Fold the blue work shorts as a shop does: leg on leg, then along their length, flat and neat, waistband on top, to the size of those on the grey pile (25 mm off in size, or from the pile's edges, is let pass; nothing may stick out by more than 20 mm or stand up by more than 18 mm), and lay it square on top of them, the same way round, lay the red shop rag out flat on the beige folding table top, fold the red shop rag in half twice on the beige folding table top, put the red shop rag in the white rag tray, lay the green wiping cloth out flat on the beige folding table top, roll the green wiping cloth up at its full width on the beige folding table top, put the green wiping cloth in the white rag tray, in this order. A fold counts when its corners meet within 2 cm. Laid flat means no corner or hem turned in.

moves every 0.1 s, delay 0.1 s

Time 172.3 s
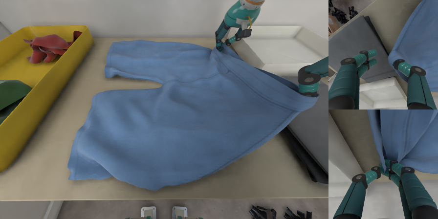C554 R560552366500593538400499500000t500497646i512505648m488502646e595467286 L566533279513599505414509550027t500522645i512478647m488479647e490445279 E500554

hold
L499506500500500501500
L497513500
L495518500499499502500
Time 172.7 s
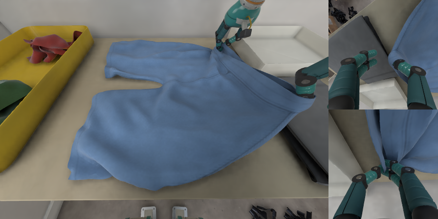C554 R560552366500592538400499500000t500497646i512505648m488502646e595467286 L566535279512599505414508550027t500522645i512478647m488479647e491446279 E500554

L494521501499499503500
L495522502499499503500
L495519502499499502500
L497513503498499502500t500501501
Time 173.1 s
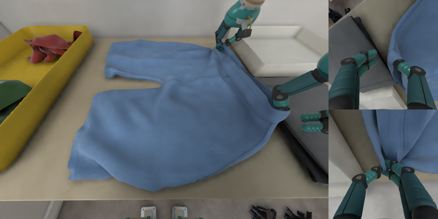C554 R560552366500593538400499500000t500497646i512505648m488502646e595467286 L564544280508600503413506548026t500521645i512478647m488479647e492452278 E500554

L499508506498499503500
L501504514499500504500
L502502521499502504500
L502501523499502504500
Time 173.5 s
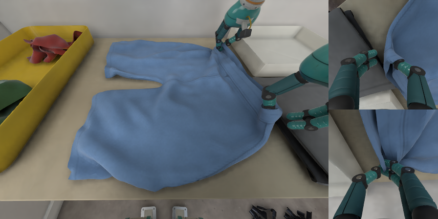C554 R560552366500592538400499500000t500497646i512505648m488502646e595467286 L563547284503600501412503548027t500522646i512478647m488479647e493457277 E500554

L502500521499502503500
L502496514500503502500
L502491507500503501500
L502484504500503500500
